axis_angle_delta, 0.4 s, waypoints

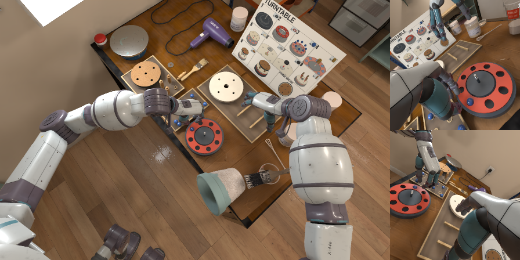R 899 -215 904, 1 0 -100, 38 92 0, 119, tips 21 -14 151, 30 130 153, 6 130 154. L 783 23 818, 0 0 -100, -82 57 0, 19, tips 21 -38 153, 34 -78 154, 9 -78 155. Base. Camera 481 -184 1695, 29 18 -94, 51 -86 -1

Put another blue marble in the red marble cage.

right position: 0.0 0.0 0.0; thumb: 0.1 0.0 0.0; index: 0.0 0.0 0.0; middle: 0.0 0.0 0.0
left position: 4.3 2.6 0.5; rotation: -0.45 -0.89 0.07 0.1; gripper: 3.1; thumb: 0.0 0.5 0.0; index: 0.0 -0.5 0.0; middle: 0.0 -0.6 0.0
base: 0.0 0.0 0.0
